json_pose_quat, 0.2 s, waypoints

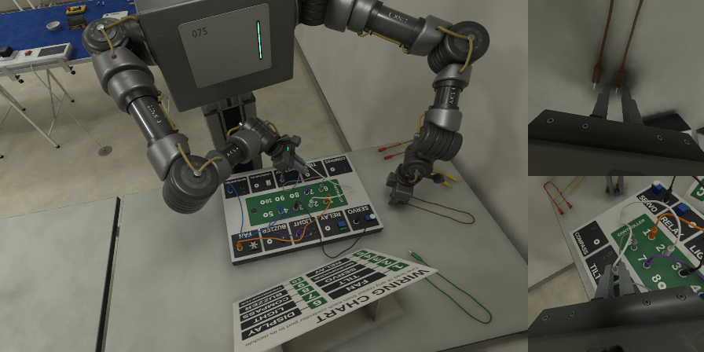R 304 143 95, 33 60 -73, 88 -48 0, 11. L 483 385 16, -1 0 -100, 74 -68 -1, 22. Base. Camera 774 -129 831, -55 15 -82, 36 93 -6
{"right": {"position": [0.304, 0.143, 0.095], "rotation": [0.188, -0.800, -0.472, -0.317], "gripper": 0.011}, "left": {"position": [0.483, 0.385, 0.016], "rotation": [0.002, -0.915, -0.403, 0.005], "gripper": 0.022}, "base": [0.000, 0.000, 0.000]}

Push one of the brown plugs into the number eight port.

{"right": {"position": [0.304, 0.143, 0.080], "rotation": [0.190, -0.800, -0.472, -0.318], "gripper": 0.000}, "left": {"position": [0.483, 0.385, 0.014], "rotation": [0.004, -0.915, -0.404, 0.002], "gripper": 0.000}}
